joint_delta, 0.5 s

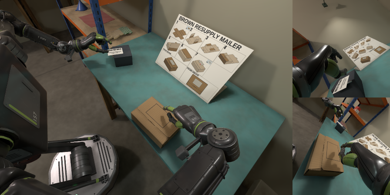R joints 82 45 -79 63 136 -77 -79, 550 -202 97, 1 30 -95, -1 95 30, 0, tips 33 78 94, 29 110 122, 6 40 64, -10 38 59, -22 38 54. L joints 95 104 -125 137 -72 -36 141, 422 312 149, 85 -22 -48, -46 11 -88, 24, tips 15 -20 124, 15 -74 125, 6 -44 74, -10 -40 66, -21 -39 59. Torso joints 354. Base. Camera 335 -378 591, 26 53 -80, 91 -40 3

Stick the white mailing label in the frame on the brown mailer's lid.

R498492500479502491490500t500500501i500500500m500499501r500500500l500500500 L501487501497515497489501t500500500i500500500m500500500r500500499l500500500 B464527549
